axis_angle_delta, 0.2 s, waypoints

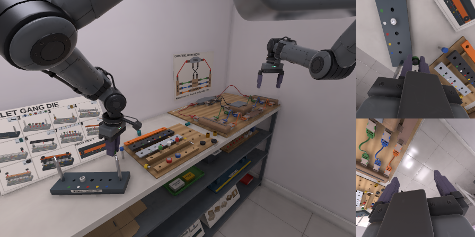R 590 -188 256, 0 0 -100, 0 -100 0, 94. L 129 538 118, 4 20 -98, 98 -20 0, 20. Base. Camera -407 239 490, 91 8 -40, 8 -100 -2

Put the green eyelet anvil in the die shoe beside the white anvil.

right position: 0.0 0.0 0.0
left position: -2.0 4.0 0.1; rotation: 0.00 0.00 1.00 5.0; gripper: 0.0
base: 0.0 0.0 0.0
